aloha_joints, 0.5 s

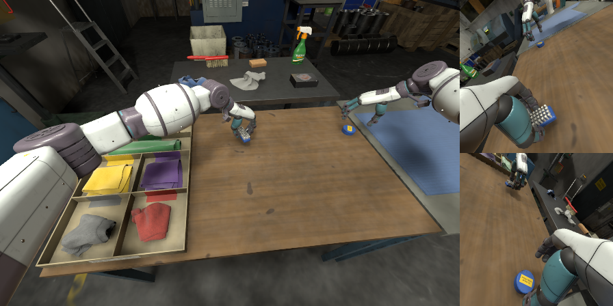R joints 96 65 -78 54 122 -65 -79, 775 -660 891, 7 -5 -100, 58 82 0, 86, tips 21 5 153, 29 111 155, 5 111 155. L joints 94 21 -81 81 79 -52 -14, 775 -125 851, 0 0 -100, -34 94 0, 31, tips 21 -34 152, 30 -85 155, 6 -86 154. Torso joints 455. Base. Head -6 50. Camera 205 -8 1408, 63 -6 -77, -10 -100 0
[1.647, 0.370, -1.407, 1.420, 1.372, -0.907, -0.246, 0.26, 0.021, -0.034, 0.152, 0.030, -0.085, 0.155, 0.006, -0.086, 0.154, 1.675, 1.133, -1.353, 0.935, 2.132, -1.133, -1.383, 0.72, 0.021, 0.005, 0.153, 0.029, 0.111, 0.155, 0.005, 0.111, 0.155, 0.455, 0.000, 0.000, 0.000, -0.099, 0.881]

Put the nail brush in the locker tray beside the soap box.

[1.682, 0.438, -1.370, 1.421, 1.495, -0.970, -0.382, 0.14, 0.022, -0.037, 0.152, 0.030, -0.081, 0.153, 0.006, -0.085, 0.153, 1.673, 1.133, -1.353, 0.934, 2.133, -1.132, -1.384, 0.72, 0.021, 0.005, 0.153, 0.029, 0.111, 0.155, 0.006, 0.112, 0.155, 0.456, 0.000, 0.000, 0.000, -0.099, 0.880]
